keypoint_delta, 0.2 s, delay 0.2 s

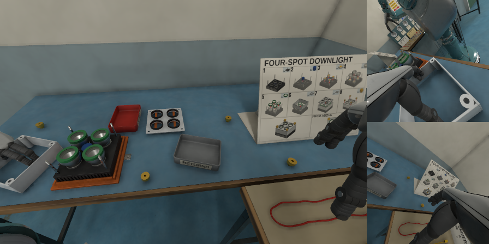R 208 187 115, 0 100 0, 46 0 89, 96, tips 15 -12 123, 21 106 124, 4 106 125. L -522 407 274, 0 100 0, -98 0 20, 96, tips 10 9 121, 21 -122 111, 5 -115 115. Base. Camera 438, 0 66 75, 100 0 0

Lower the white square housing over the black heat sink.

R500500500 L500491500t511545461i500483488m498461473 B500500500
